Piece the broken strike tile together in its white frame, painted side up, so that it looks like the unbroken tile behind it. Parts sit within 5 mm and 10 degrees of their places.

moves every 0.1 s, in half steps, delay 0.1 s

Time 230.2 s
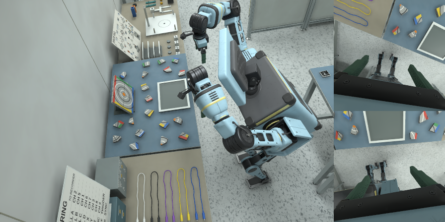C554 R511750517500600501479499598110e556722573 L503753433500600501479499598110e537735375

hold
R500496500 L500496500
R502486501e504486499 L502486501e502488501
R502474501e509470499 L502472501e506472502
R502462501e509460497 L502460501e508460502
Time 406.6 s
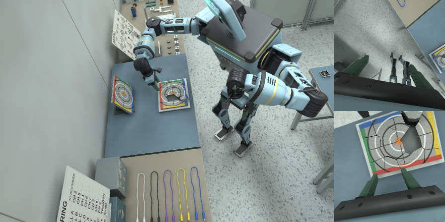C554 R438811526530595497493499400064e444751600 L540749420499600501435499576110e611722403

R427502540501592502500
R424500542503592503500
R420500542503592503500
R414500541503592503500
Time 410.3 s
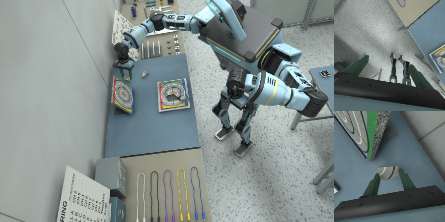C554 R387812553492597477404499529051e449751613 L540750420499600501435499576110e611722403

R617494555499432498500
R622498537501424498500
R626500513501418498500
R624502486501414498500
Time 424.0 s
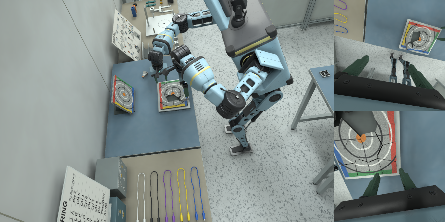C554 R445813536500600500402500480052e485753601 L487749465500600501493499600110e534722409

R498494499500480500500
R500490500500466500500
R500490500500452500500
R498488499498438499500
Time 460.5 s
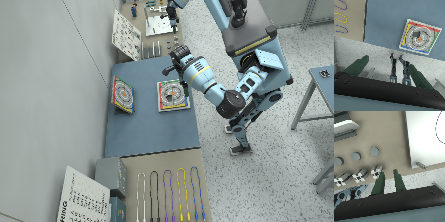C554 R467829687499600500494500600024e529728672 L487750465500600501493499600110e534722409

R501436498
R499452498
R498468499
R500484500
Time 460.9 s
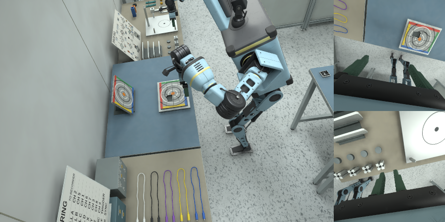C554 R467815687499600501494499600024e532722672 L487750465500600501493499600110e534722409

hold
R500500500
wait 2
R501500502498502499500
R503498503498504499500
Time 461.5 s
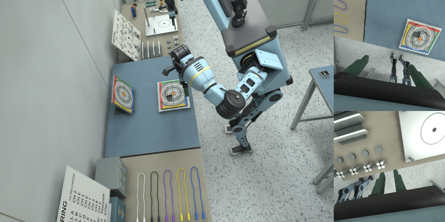C554 R467814687500600500494500600024e533722672 L487750465500600501493499600110e534722409

R505496506499508502500
R506494508499512504500
R508494509497514503500
R511494512497518503500
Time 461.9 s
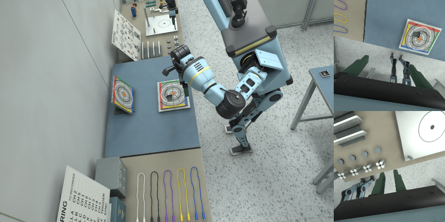C554 R468813689498600499502501600024e535722673 L487750465500600501493499600110e534722409

R512492514495524503500
R514492515493528504500
R517492514493530504500
R519494512493532504500
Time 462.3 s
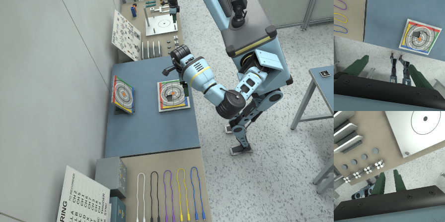C554 R471811692495600495520506598024e541722675 L487750465500600501493499600110e534722409

R518498510490534505500
R517500507486536504500e535516517
R518502503484540504500e536520517
R515506500484540504500e535522515
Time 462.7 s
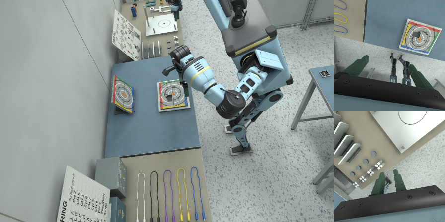C554 R475811694490599490542514590024e546724678 L487750465500600501493499600110e534722409

R512510493481540500500e533528514
R510510486479540500500e531530514
R506514481477540501500e528532513
R502518473475540499500e524538511
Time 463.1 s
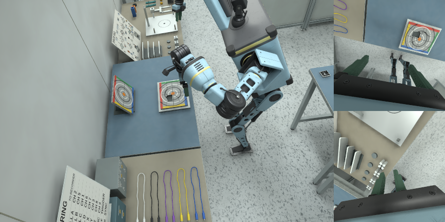C554 R478813692483596478570527566024e555731682 L487750465500600501493499600110e534722409

R495514467475538499500e522540511
R490516459474536496500e514542509
R482514455472534496500e505538506
R480514450471532493500e499540504
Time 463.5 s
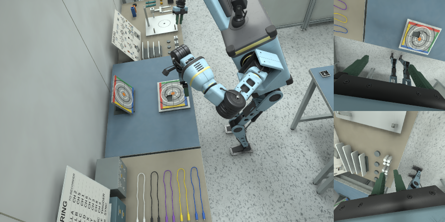C554 R476816684476591466586536537024e558740684 L487749465500600501493499600110e534722409

R476510442471530493500e497542503
R471506437471528491500e491540501
R467500436471524491500e486536498
R468500434472522489500
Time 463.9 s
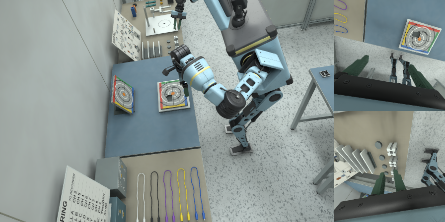C554 R471818671472583452593536508024e557749684 L487750465500600501493499600110e534722409

R464490433474520488500
R465490431476516489500e476528495
R465486431478514489500e473518494
R463478430479512487500e467514492
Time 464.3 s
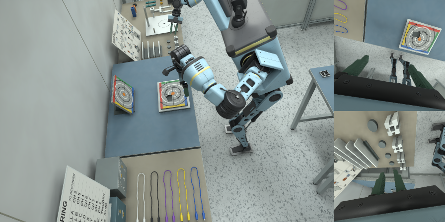C554 R463816657472575441596527489024e552755683 L487749465500600501493499600110e534722409

R468478434481510486500
R471476439485510489500
R473476444486508490500
R477476447486506490500e471504491
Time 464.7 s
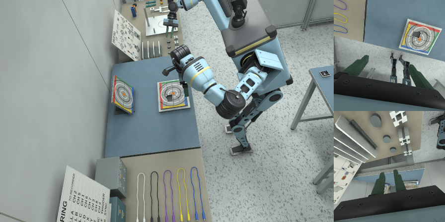C554 R456812642474569433596515478024e545758681 L487750465500600501493499600110e534722409

R479476452488504490500e471496491
R481476459492504491500e473496492
R485480462492502491500e480502492
R489482467494502492500e483502493
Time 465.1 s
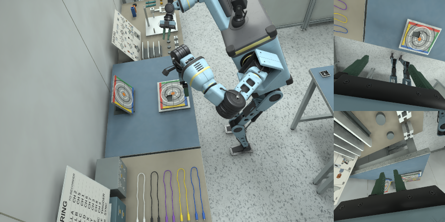C554 R452806632477566428596506474024e539758679 L487750465500600501493499600110e534722409

R491484474495502494500e485496495
R491488481497502495500
R494492486
R497492491498500499500
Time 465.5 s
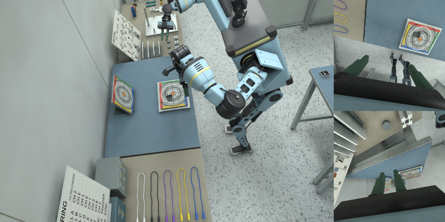C554 R450803627479565427596501473024e537757678 L487750465500600501493499600110e534722409

R499496496498500499500
hold
hold
hold
B500498501
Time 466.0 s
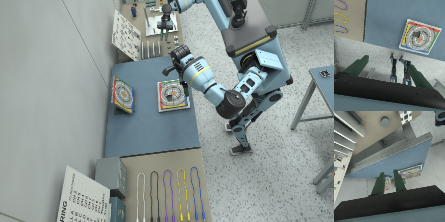C554 R450803626479564426596500473024e536757678 L487750465500600501493499600110e534722409

B500495503
B500491504
B499488506
B499485507
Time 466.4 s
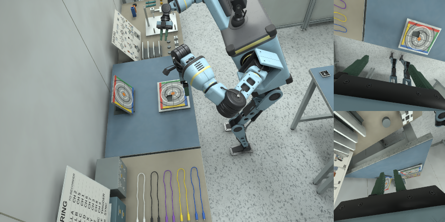C554 R448803628480564426596500474024e535757681 L488750467500600501492499600110e535722412

B499482509
B499478511
B499475512
B500474513
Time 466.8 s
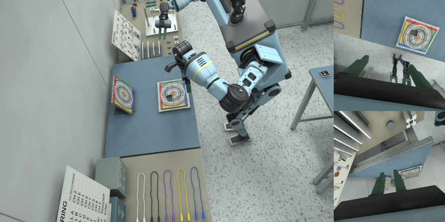C554 R445803632482564425597500477024e530757688 L490750473500600501489499599110e539722420

B500472514
B499469516
B499467517
B499465517
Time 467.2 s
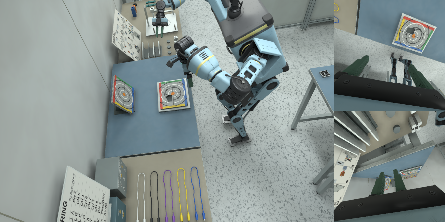C554 R440803639486564425598500482024e522757699 L492750482500600501484499599110e544722431

B499464517
B499463518
B499462519
B499462519
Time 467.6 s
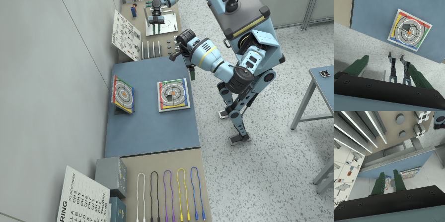C554 R434803647490564424599500487024e512757711 L495750493500600501479499598110e549722445

B499462519
B499462519
B499462519
B499463519
